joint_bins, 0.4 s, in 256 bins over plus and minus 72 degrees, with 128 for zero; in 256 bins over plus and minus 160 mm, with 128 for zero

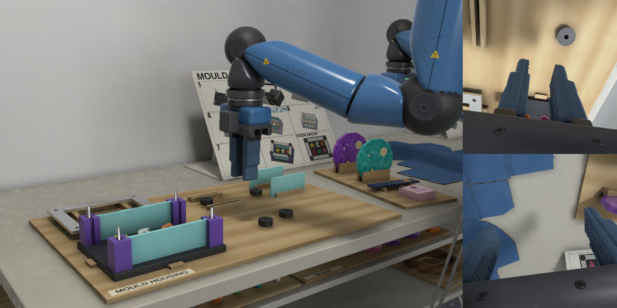R joints 8 11 103 0 -114 -8, 485 -272 141, 0 0 -100, 0 100 0, 94. L joints 23 -2 112 0 -111 63, 390 348 108, 0 1 -100, -100 6 0, 26. Torso joints 793. Base. Camera -318 960 345, 76 -62 -21, -63 -77 1

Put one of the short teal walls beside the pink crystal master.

128 128 128 128 128 128 255 94 133 123 128 128 162 70 128 128 128 128
